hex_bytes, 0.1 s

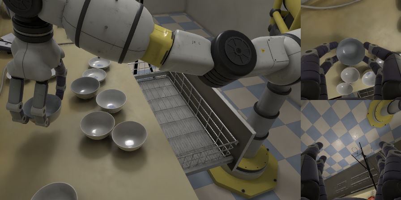R 618 318 1734, 0 100 0, -24 0 -97, 202, tips 29 -117 235, 29 116 235, -29 116 235, -29 -116 235. L -297 492 513, -16 99 1, 4 0 100, 91, tips 30 58 234, 29 -59 234, -29 -57 234, -29 56 234. Camera 1492, 5 66 75, 100 -7 0

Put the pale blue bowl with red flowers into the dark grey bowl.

8008008008008008000008008008008008008008008008008008008007D08C67C07E47F88D29EF800800800800800800800800800800800800
